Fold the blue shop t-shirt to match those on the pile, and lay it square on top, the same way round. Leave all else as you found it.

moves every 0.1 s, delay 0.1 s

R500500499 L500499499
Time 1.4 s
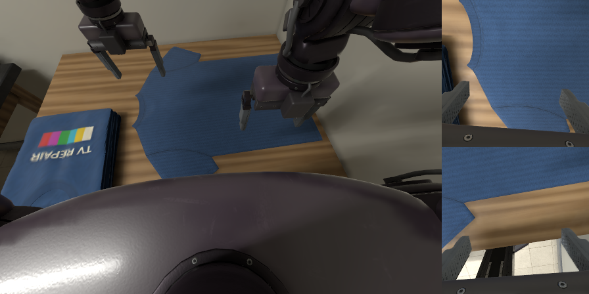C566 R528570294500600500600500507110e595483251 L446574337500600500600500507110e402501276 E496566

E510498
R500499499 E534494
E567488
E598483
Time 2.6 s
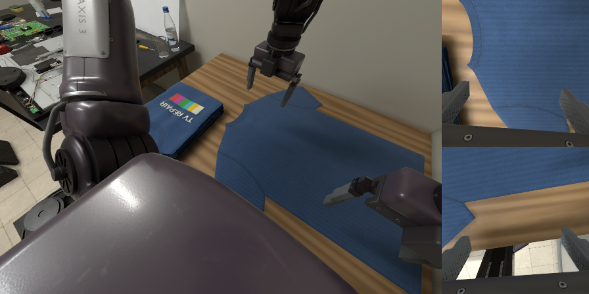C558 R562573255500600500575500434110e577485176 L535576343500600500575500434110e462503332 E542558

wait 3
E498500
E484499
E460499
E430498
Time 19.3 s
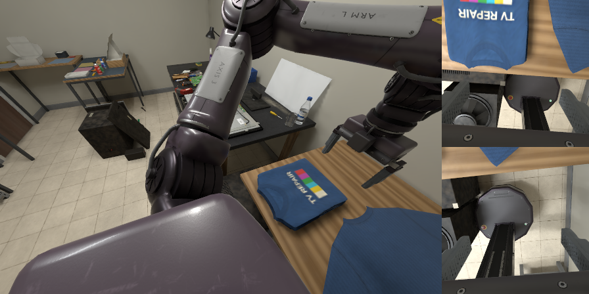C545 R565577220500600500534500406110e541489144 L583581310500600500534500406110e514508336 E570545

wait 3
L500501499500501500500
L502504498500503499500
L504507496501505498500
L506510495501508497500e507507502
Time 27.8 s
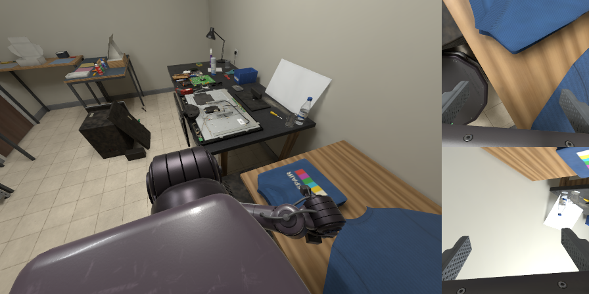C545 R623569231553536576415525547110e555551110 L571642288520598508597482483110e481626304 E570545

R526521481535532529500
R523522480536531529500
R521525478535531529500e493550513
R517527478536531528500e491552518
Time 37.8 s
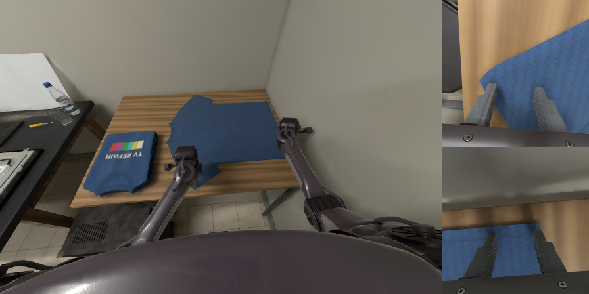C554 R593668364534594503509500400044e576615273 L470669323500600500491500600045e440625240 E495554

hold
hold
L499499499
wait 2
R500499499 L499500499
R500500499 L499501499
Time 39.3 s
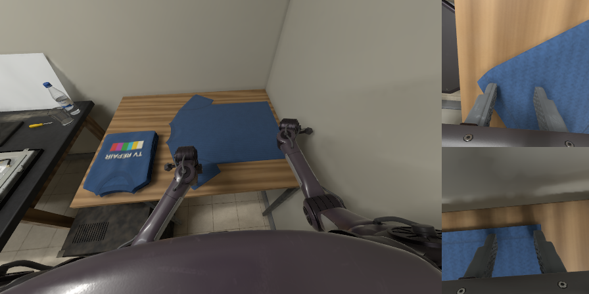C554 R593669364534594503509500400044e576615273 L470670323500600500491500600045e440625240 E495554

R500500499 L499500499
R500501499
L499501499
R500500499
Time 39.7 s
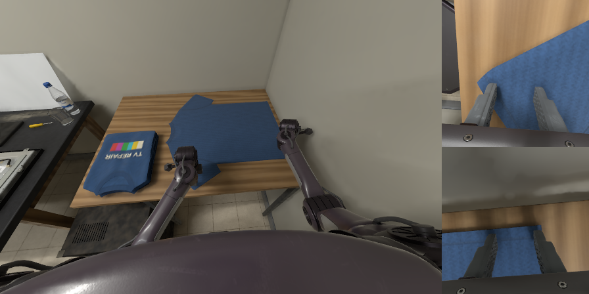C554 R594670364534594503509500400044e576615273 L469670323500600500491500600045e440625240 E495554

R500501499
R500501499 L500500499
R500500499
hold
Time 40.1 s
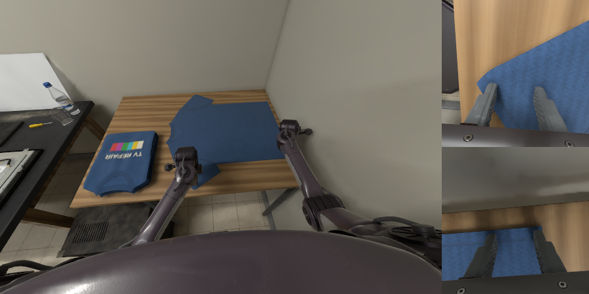C554 R594671364534594503509500400044e576615273 L470670323500600500491500600045e440625240 E495554

hold
R499500499 L499500499
R500502499 L499503499
R500503499 L499505499
R501503499
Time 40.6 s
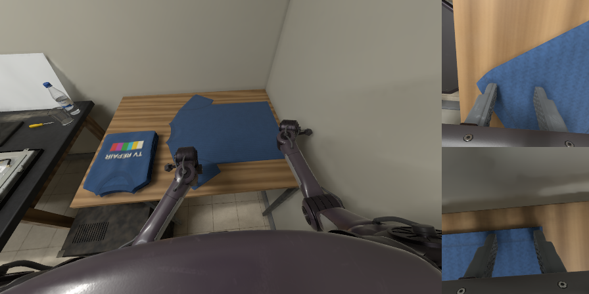C554 R594671364534594503509500400044e575615273 L469671323500600500491500600045e441625240 E495554

R501503499
hold
L500501499
L500502500
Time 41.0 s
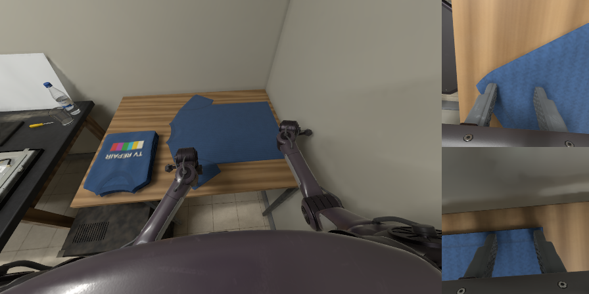C554 R595672365534594504509501400044e575615274 L470672323500600500491500600045e441625240 E495554

L500502500
hold
L500502499
hold
R501504499
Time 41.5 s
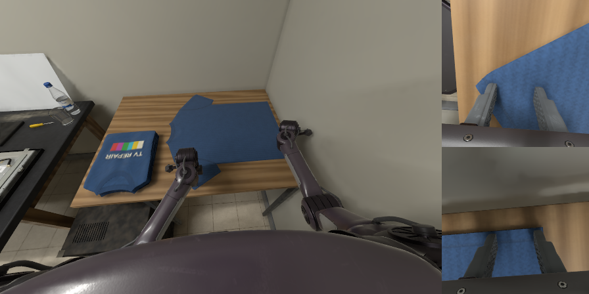C554 R595672365534594504509500400044e575615274 L470672323500600500491500600045e442625240 E495554

hold
R501503498 L500503500
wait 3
R501503498499500500493 L499503499500500500493
hold
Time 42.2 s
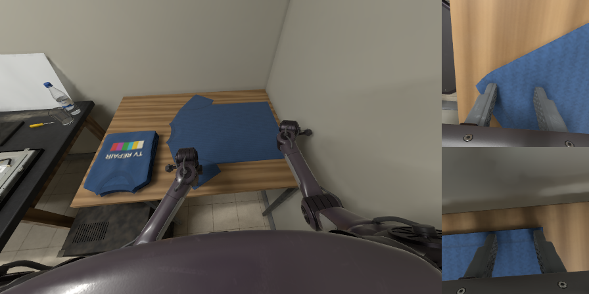C554 R595672365534594504509500400044e575615275 L470672324500600500491500600044e442625240 E495554

hold
R501504498500500499493
R500503498 L499502499500500500493
R500503497499500500493 L500503498
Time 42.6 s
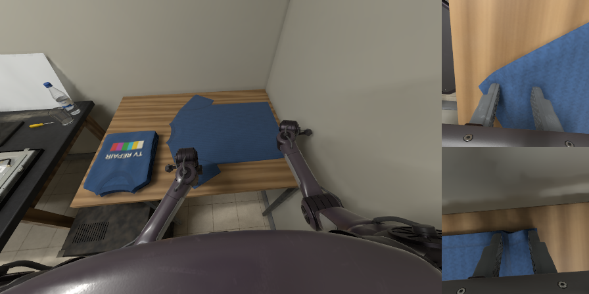C554 R595672365534594504509501400031e575615274 L470672324500600500491500600032e442625240 E495554

R501504498 L500503498500500500493
R501504498499500500493
L499503499500500500493
R500503497500500500493
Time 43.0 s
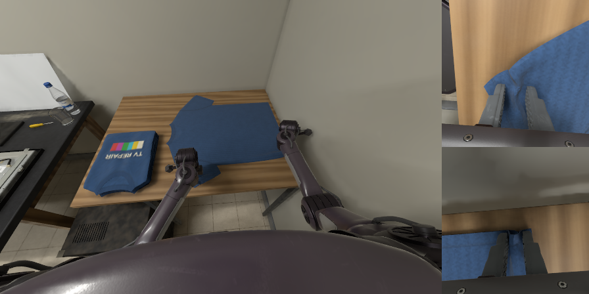C554 R595672365534594504509500400017e575615275 L470672324501600501491499600019e442625240 E495554

L499504499499500501493
R500504497499500500496 L499503498
L499503498500500500496
R500503497499500500497
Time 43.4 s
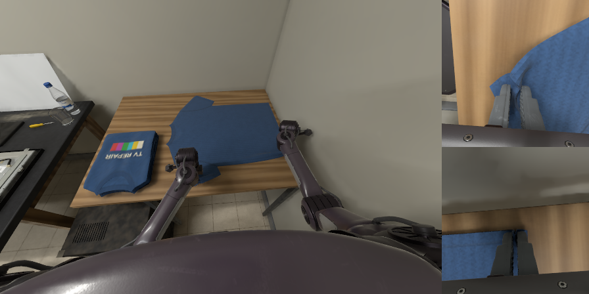C554 R595672365534594504509501400005e575615274 L470672324500600500491500600006e442625240 E495554

L499503498500500500497
R501504498
hold
R500503497 L499503499
hold
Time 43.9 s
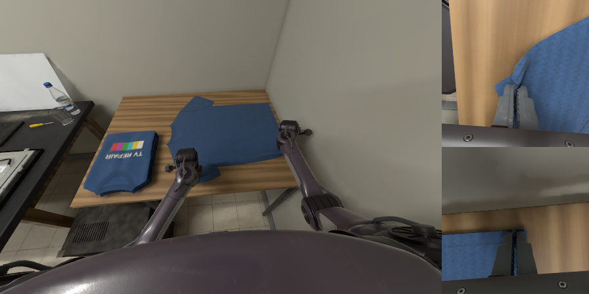C554 R595672365534594504509501400004e575615275 L470672324500600501491499600004e442625240 E495554

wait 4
L499502498
hold
L499503499
hold
hold
hold
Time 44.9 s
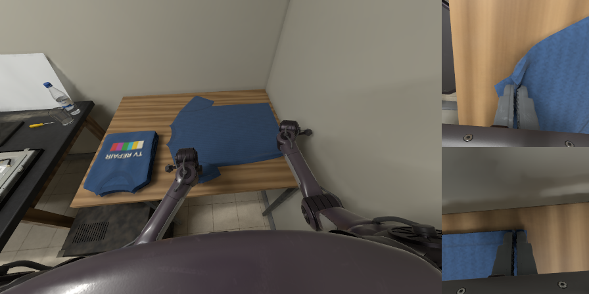C554 R595672365534594504509501400004e575615274 L470672324500600500491500600004e442625240 E495554

hold
L499502499
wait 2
R500501495 L499500496
R500498492 L499497493
R501495490499501500500 L500494490
R501493489 L500492489
R500493488 L499494488499499500500
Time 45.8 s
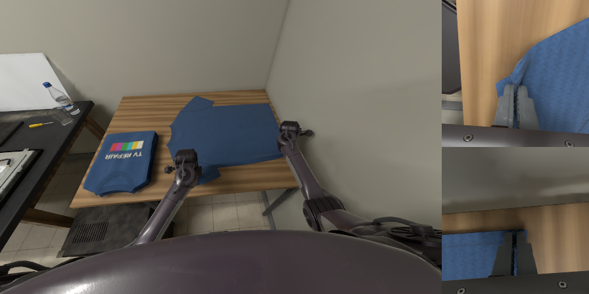C554 R595671362534594503509500400004e576616272 L470671321500600500491500600004e440625237 E495554

R500495487 L499497488
R500497486 L500498487
R500499485 L500499485
R500499484 L500500483
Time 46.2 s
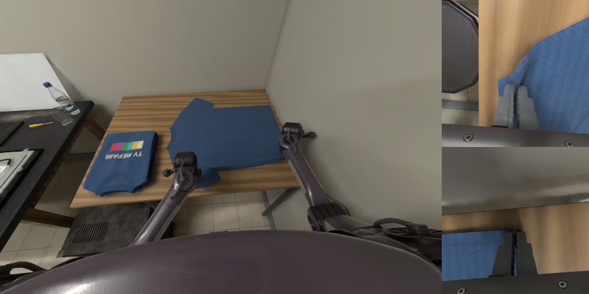C554 R595669357534594503509500400004e579617267 L470669316500600500490500600004e437625235 E495554

R500499483 L500500483
R500499482 L500499482
R501499481 L500499481
R501499480 L499500480
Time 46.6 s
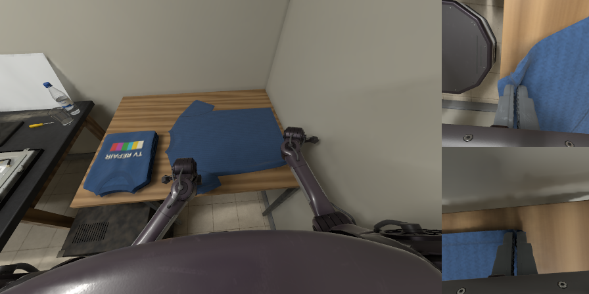C554 R595669350534594503509500400004e581619261 L470669309500600500490500600004e434625229 E495554

R500499479 L500500479
R500499478 L500500478
R500499478 L500499478
R500500478 L500500478
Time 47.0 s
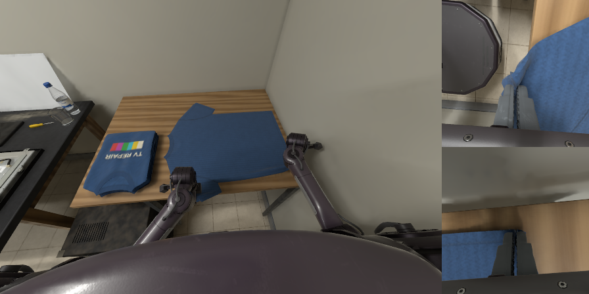C554 R596669341534594503509500400004e584620252 L470669300500600500490500600004e429624223 E495554

R500500478 L500500478
R500499478 L501500478
R501499478 L500500478
R501500478 L500499479
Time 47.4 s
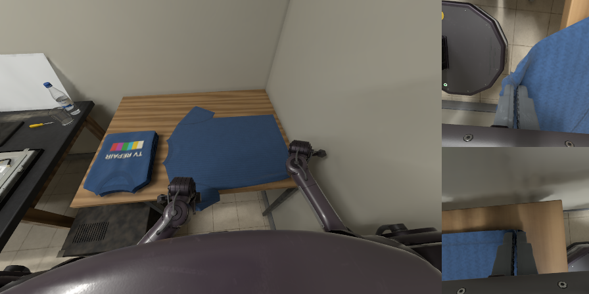C554 R596669332534594503509500400004e586619244 L471669291500600500490500600004e424622217 E495554

R500500479 L500499479
R500499480 L500500479
R500499481 L500500481
R500499482 L500500482
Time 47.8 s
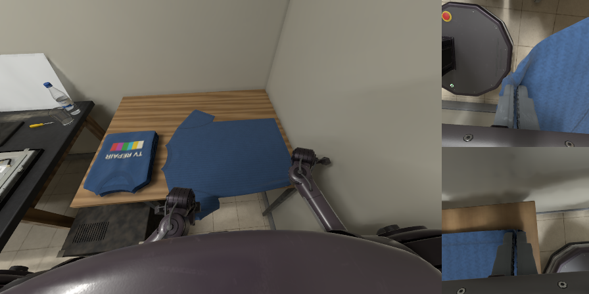C554 R596669324534594503509500400004e588618236 L471669283500600500490500600004e419619212 E495554

R501500483 L500500483
R501500485 L500500485
R500499487 L500499487
R499499492 L500500492
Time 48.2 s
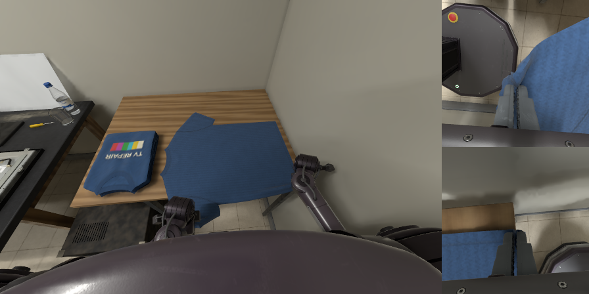C554 R597669317534594503509500400004e589617229 L471669275500600500490500600004e414616210 E495554

hold
hold
hold
hold
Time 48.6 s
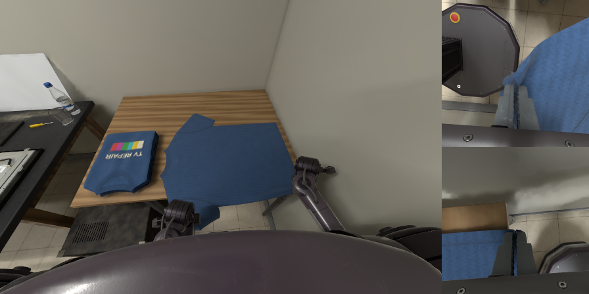C554 R596669315534594502508500400004e590617228 L471669274500600500490500600004e413615209 E495554

R500499499 Le501500497
Le505499490
Le509498485
Le511498484
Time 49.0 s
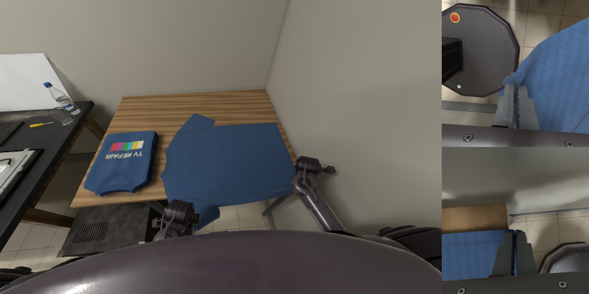C554 R597669315534594502509500400004e590617228 L471669274500600499490501600004e414615207 E495554

Le512499484
Le513499486
Le514499487
Le515500488
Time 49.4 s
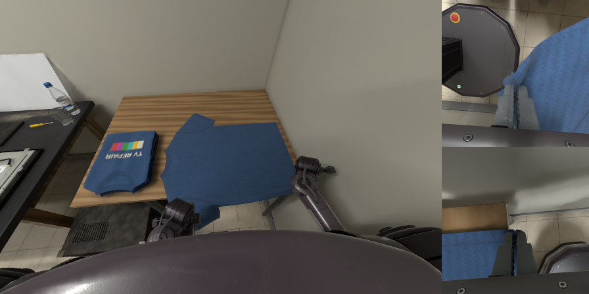C554 R597669315534594502509500400004e590617228 L471669274500600499490501600004e419614201 E495554

Le516500490
Le517501491
Le518501493
Le519501494
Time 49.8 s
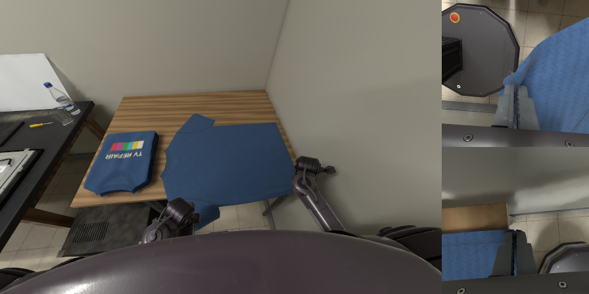C554 R597669315534594502509500400004e590617228 L471669274500600500490500600004e426614196 E495554

L499498499e518501496
R499498499 L499492500502501500500e508500498
R499495499 L499486501504501501500e497499500
R499494500 L499484501504500501500
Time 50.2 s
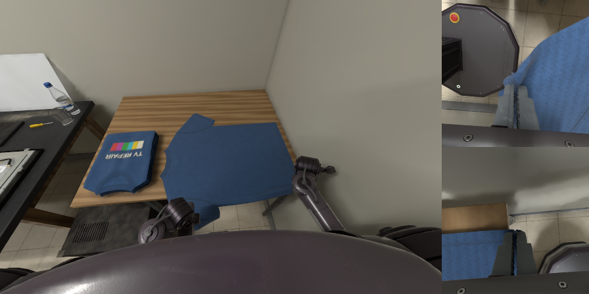C554 R596669315534594502508500400004e590617228 L471668274500600501491499600004e431614194 E495554

R500494501 L499482503504500500500
R500494501 L499481504505501500500
R500493501 L499480505506500501500e493500503
R499493502 L498479507506500501500e499502503
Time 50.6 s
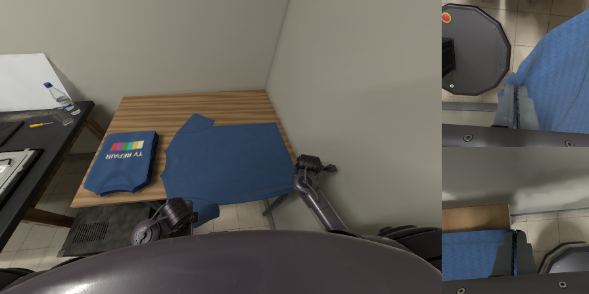C554 R597667315534594502509500400004e591616228 L471661275499600507491493599004e428614194 E495554

R499493503 L498478509506500501500e502503503
R499493503 L498478512506500500500
R499493504 L498477515506500500500
R499493505 L497478518506500501500
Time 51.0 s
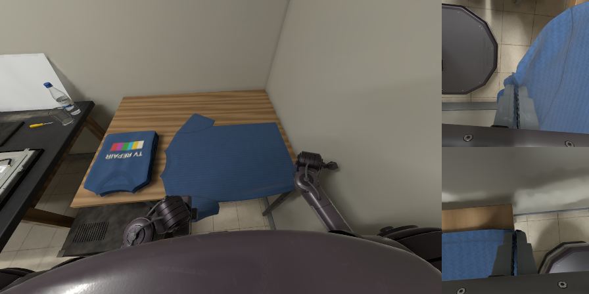C554 R596664317534594502509500400004e592616230 L471651280498599517491483598004e428615196 E495554

R499494506 L497479521507500501500
R499494507 L497480524506500501500
R499494508 L497480527505500500500
R499495509 L496482529505500500500
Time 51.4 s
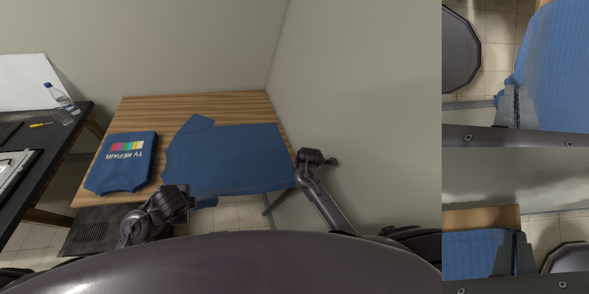C554 R596661320534594502508499400004e593616233 L470642289497597526491474596004e432619202 E495554

R498495509 L496485531505500501500e518511526
R498496509 L496489533504500501500e519510530
R499497510 L496491535503500500500e517509532
R498498510 L495493536502500500500
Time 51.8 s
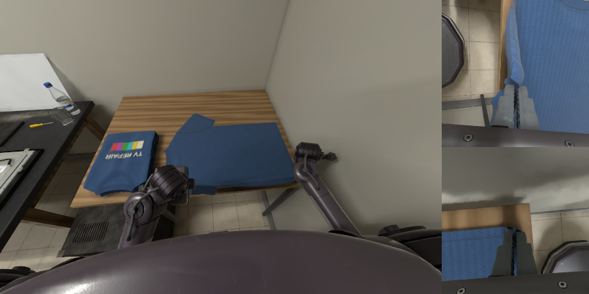C554 R596660324534594502508499400004e593616238 L468635303496595532492468594004e441624213 E495554

R498498510 L495495537502500500500
R498499510 L496499537
R498500510 L496503537500500500500
R498502510 L496506536499500500500
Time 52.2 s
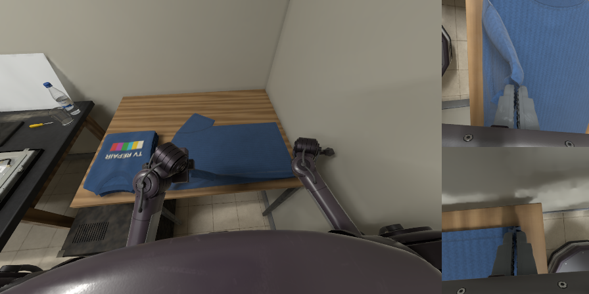C554 R595659329534594502509499400004e592617242 L466633320496594533492467594004e446626228 E495554

R499502510 L496509534499500500500
R499502509 L496511532498500500500
R498503507 L496513530496500499500
R498504507 L497516528496500499500
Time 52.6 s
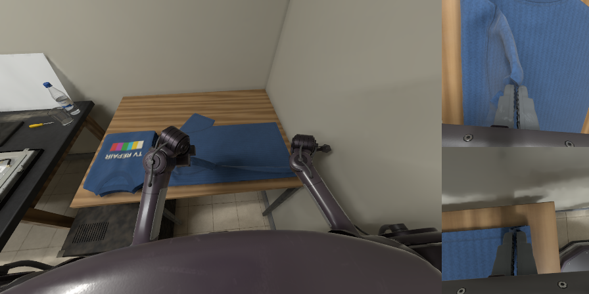C554 R595661333534594502508499400004e590617246 L465637335496595530492470595004e448625241 E495554

R499505506 L498519525496500500500
R499505505 L497520522495500500500
R498504505 L497520520495500499500
R499504504 L498520517495500499500
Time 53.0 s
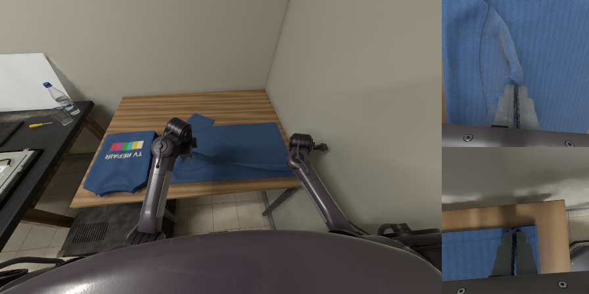C554 R595663337534594502508499400004e588618248 L464646347497598522492478597004e449622252 E495554

R499505502 L498521514495500499500
R499505502 L498520510495500500500
R499504501 L499520508495500500500
R499504500 L499519506495500499500
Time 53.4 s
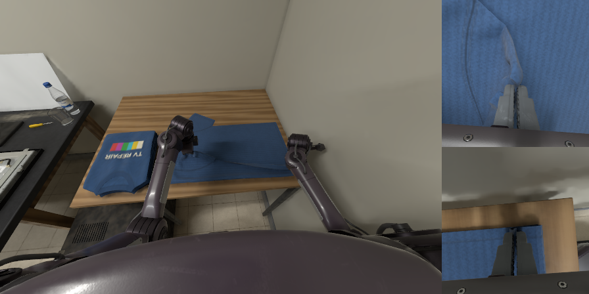C554 R594666338534594502509499400004e586619250 L464655354498599514491486599004e449619260 E495554

R499504500 L499518504495500499500
R500504500 L499517503495500499500
R500503500 L500516502495500500500
R499503499 L500515501496500500500
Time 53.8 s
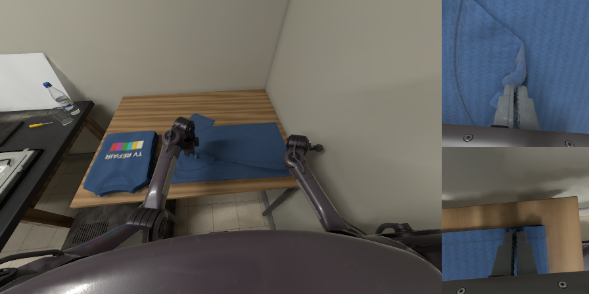C554 R594668339534594502509500400004e585619250 L464664357499600505491495599004e449617265 E495554

R499503499 L500513500497500499500
L499507499
hold
hold
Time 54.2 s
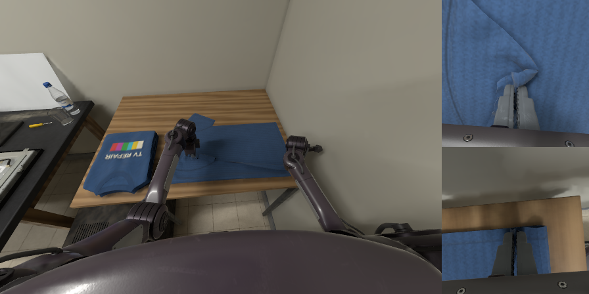C554 R594669339534594502509500400004e585620250 L464670357500600500491500600004e449615268 E495554

hold
R500498497 L500492493499500500500
R500496494 L500485487
R500495492 L500481484
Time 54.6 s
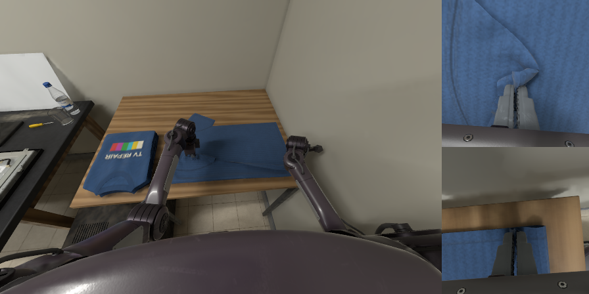C554 R594669338534594503509500400004e585619249 L464667355500600500491500600004e450616267 E495554

R500495492 L500480483
R500495493 L501481483
R500496493 L501483484
R500496494501499499500 L501485486
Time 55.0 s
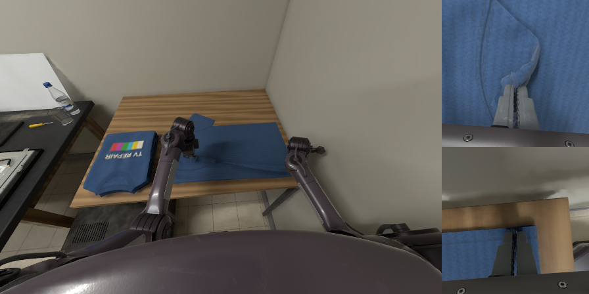C554 R595667336534594503509500400004e586619247 L465659349500600500491500600004e452619262 E495554

R500496495 L500488489
R500498497500500500500 L500494493
R499499498 L499499497
R499500499 L499504499
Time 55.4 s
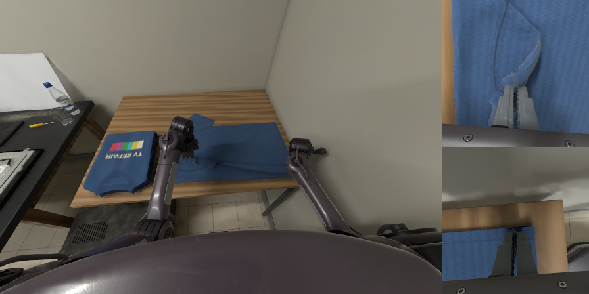C554 R595666334534594503509500400004e588619246 L465655345500600500491500600004e453620259 E495554

R499501500 L499508501
R499502501 L499512503
R499502501 L498515504
R499503501 L498517506
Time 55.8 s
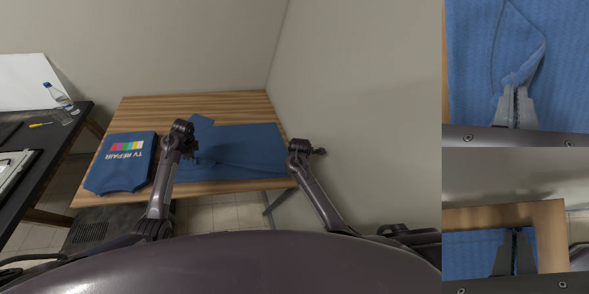C554 R595667335534594503509500400004e587619246 L465660346500600500491500600004e452620259 E495554

R499503502 L499518507
R499503502 L499517507
R499503502 L498515506
L498509503
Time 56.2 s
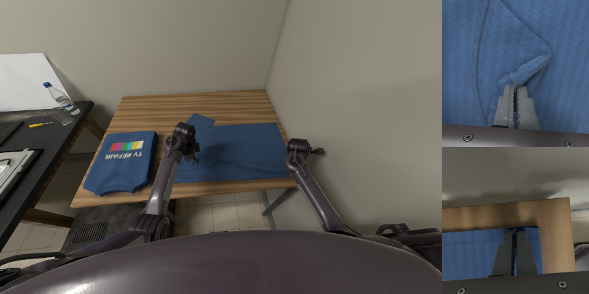C554 R595669336534594503509500400004e586619247 L465667349500600499491501600004e450619261 E495554

hold
hold
hold
hold
